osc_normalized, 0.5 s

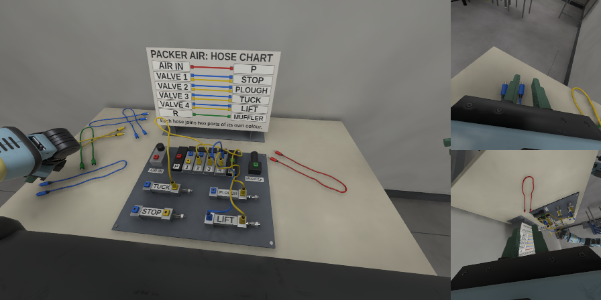R 464 -519 251, 26 70 -67, -94 34 0, 25. L 383 699 64, -28 77 -57, 94 35 0, 25. Base. Head 5 50. Camera 175 7 523, 64 6 -76, 9 -100 0

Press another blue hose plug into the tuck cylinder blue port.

[0.000, 0.000, 0.000, 0.000, 0.000, 0.000, 0.54, -0.004, -0.004, -0.064, 0.001, 0.000, 0.007, 0.54, 0.000, 0.000, 0.000, 0.000, 0.000]
